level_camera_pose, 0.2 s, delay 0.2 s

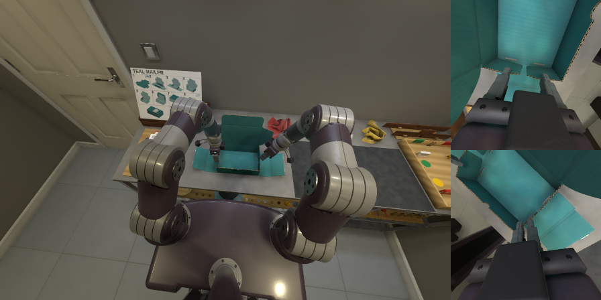R 205 730 416, -36 93 4, 66 22 71, 10. L -46 775 457, 5 100 1, -9 2 -100, 65. Base. Head 6 58. Camera 858, 0 85 53, 100 0 0
R551682354464593504566522571010 L489694364505600501491502400065 B500500500 E500500

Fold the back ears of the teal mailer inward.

R574688353461592508586534538000 L488696365505600500491500400067
